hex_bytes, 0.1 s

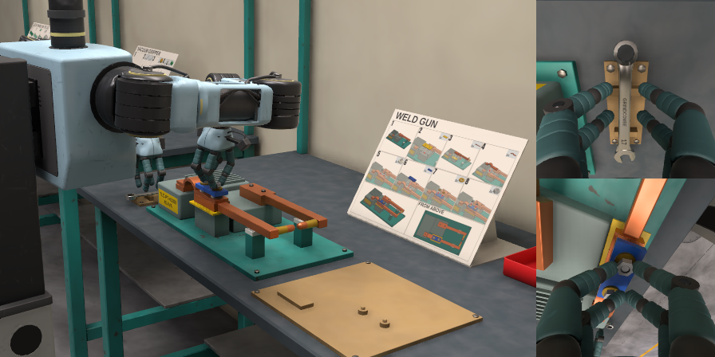R -129 480 1675, -14 99 10, -58 0 -82, 13, tips 18 -15 130, 19 14 131, -19 6 127, -19 -7 128. L -320 571 1946, 0 100 0, -54 0 84, 27, tips 19 22 131, 19 -22 131, -19 -22 131, -19 22 131. Base. Camera 611, 0 27 96, 100 -1 0

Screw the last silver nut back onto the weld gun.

80A7D18048797FFAC6FFF800800800800800800800800800800800800800800800800800800C0F800800800800800800800800800800800800800800800
